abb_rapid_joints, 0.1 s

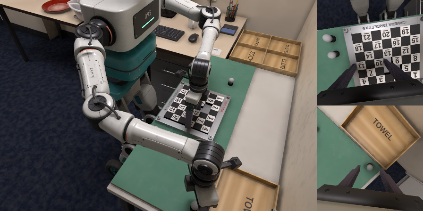R joints 77 50 -75 54 -100 90 -31, 562 -467 74, 0 0 -100, 57 -82 0, 76. L joints 84 -9 -97 71 -94 82 -100, 422 -115 46, 0 0 -100, 1 100 0, 108. Torso joints 355. Base. Camera 586 -760 788, -32 62 -72, 89 45 -1
T_ROB_R: MoveAbsJ [77.3,49.7,-74.7,54.2,-100.0,89.7,-31.4], vmax, fine, tool0;
T_ROB_R: g_MoveTo 75.8;
T_ROB_L: MoveAbsJ [84.2,-8.9,-97.3,70.8,-93.5,82.2,-99.9], vmax, fine, tool0;
T_ROB_L: g_MoveTo 108.4;
Set_torso [355.2];
Set_base [0.0,0.0,0.0];

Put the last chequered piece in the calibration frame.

T_ROB_R: MoveAbsJ [77.4,49.7,-74.7,54.3,-100.0,89.7,-31.3], vmax, fine, tool0;
T_ROB_L: MoveAbsJ [86.3,-7.1,-95.8,73.9,-92.2,83.9,-98.5], vmax, fine, tool0;
Set_base [-0.1,0.0,0.0];
